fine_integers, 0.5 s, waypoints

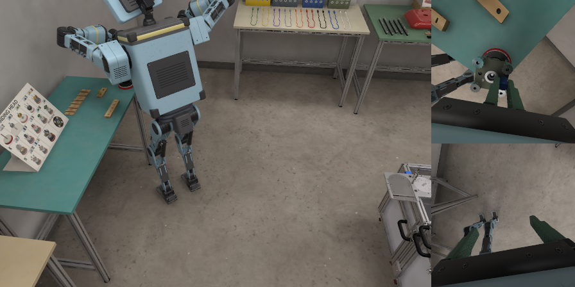R 330 -332 992, 0 1 -100, 0 -100 -1, 110. L 405 108 958, 0 0 -100, 97 -25 0, 16. Base. Camera -1572 639 2107, 61 -38 -70, -55 -84 -2
32968,-33175,99222,-31301,8,78,11000,40517,10790,95765,-24837,-19184,-19,1645,0,0,0

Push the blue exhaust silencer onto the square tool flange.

33065,-33114,99252,-31415,2,-8,11000,40516,10793,94800,-24839,-19194,-23,0,12,-3,-1
